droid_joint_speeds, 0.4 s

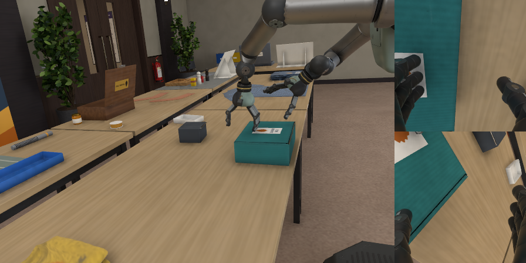R joints 43 51 -83 139 13 -93 99, 476 -153 176, 73 -9 -68, 58 -45 68, 126, tips 0 -75 145, 23 74 147, 0 74 147, -23 74 147. L joints 98 -1 -122 71 -59 11 -16, 608 -11 116, 12 -1 -99, 99 -1 12, 98, tips 0 59 145, 23 -58 146, 0 -57 146, -23 -57 147. Torso joints 774. Base. Camera 297 1179 480, 38 -88 -30, -92 -37 -9

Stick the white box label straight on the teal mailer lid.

[-0.55, 0.09, 0.54, -0.03, 0.99, 0.16, -0.91, 0.00, 0.000, 0.000, 0.000, 0.000, 0.000, 0.000, 0.000, 0.000, 0.000, 0.000, 0.000, 0.000, -0.01, -0.10, 0.01, -0.10, -0.03, 0.04, 0.01, 0.22, 0.000, 0.000, 0.000, 0.000, 0.000, 0.000, 0.000, 0.000, 0.000, 0.000, 0.000, 0.000, 0.000, 0.000, 0.000, 0.000]
